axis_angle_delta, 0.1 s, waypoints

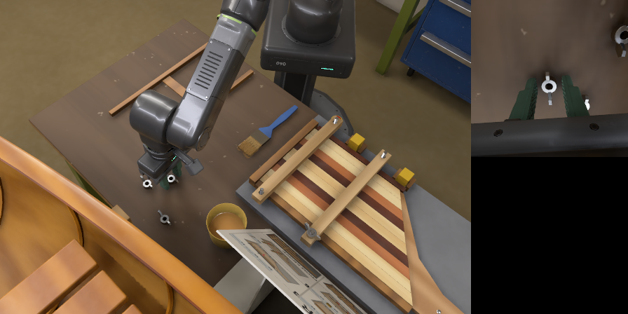R 603 -286 16, 0 0 -100, 88 -48 0, 30. Base. Camera 1040 -97 846, -52 -6 -85, -14 99 2

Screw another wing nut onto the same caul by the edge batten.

position: 0.0 0.0 0.1; rotation: -0.14 0.99 -0.08 0.1; gripper: 0.0
base: 0.0 0.0 0.0
